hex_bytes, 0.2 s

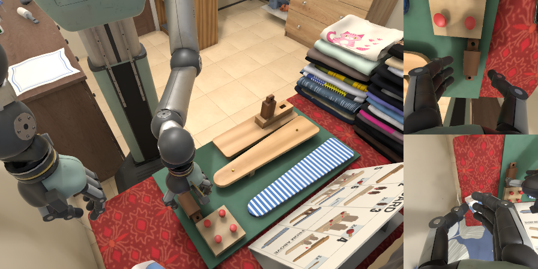R -254 436 196, 0 100 0, 84 -1 55, 6, tips 0 -13 145, 23 11 146, 0 11 146, -23 11 146. L -79 638 313, 0 100 0, -83 0 -55, 66, tips 0 43 145, 23 -41 147, 0 -41 147, -23 -41 147. Camera 730, -5 76 64, 100 6 0

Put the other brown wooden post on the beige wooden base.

800800800800800800F408008008008008008008008008008008008008057FE8088008008007F48007EC8008008168008008177F7800814801
